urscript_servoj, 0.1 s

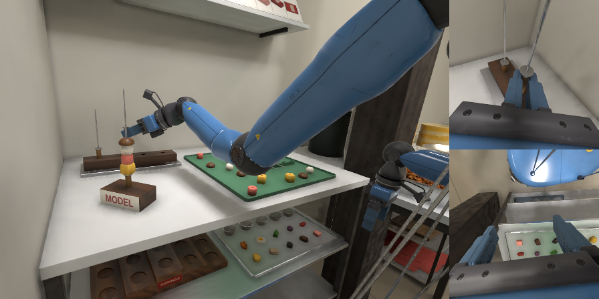R joints 5 -44 141 0 -93 -5, 192 -224 756, 7 0 -100, 0 100 0, 94. L joints -2 37 71 -47 -63 -129, 785 342 964, 64 64 -43, 71 -71 1, 13. Torso joints 599. Camera -2 560 1129, 75 -61 -26, -62 -78 6
servoj([0.0909, -0.7624, 2.4607, 0.0072, -1.6266, -0.0929]) # right
rq_move(0) # right
servoj([-0.0274, 0.6495, 1.2366, -0.8266, -1.0953, -2.2484]) # left
rq_move(221) # left
set_torso([0.599])

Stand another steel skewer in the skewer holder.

servoj([0.0929, -0.7625, 2.4606, 0.0075, -1.6265, -0.0949]) # right
servoj([-0.0127, 0.6544, 1.1689, -0.8503, -1.0415, -2.2084]) # left
rq_move(255) # left
